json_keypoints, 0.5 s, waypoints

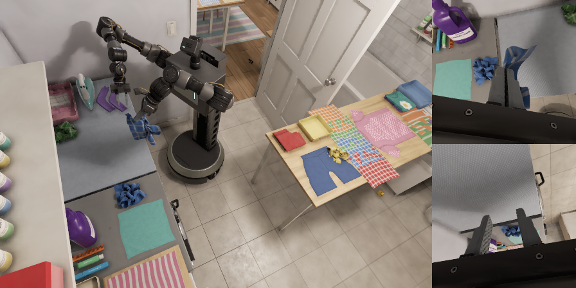R 466 -221 1070, 35 36 -87, -81 58 -8, 38. L 576 95 1284, 64 -26 -72, -63 -71 -30, 2. Base. Camera 979 818 2238, -48 -30 -83, -64 77 9
{"right": {"points": [424.0, -263.6, 1174.0, 489.2, -237.6, 1072.5, 442.6, -203.8, 1067.7]}, "left": {"points": [499.2, 126.6, 1370.8, 569.3, 87.4, 1280.9, 583.2, 103.2, 1287.6]}, "base": [0.0, 0.0, 0.000]}

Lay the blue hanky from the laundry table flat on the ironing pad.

{"right": {"points": [424.0, -262.9, 1174.1, 489.2, -237.0, 1072.5, 442.6, -203.2, 1067.7]}, "left": {"points": [499.0, 127.9, 1371.3, 568.7, 88.2, 1281.3, 583.2, 104.6, 1288.3]}, "base": [0.1, 0.0, -0.183]}
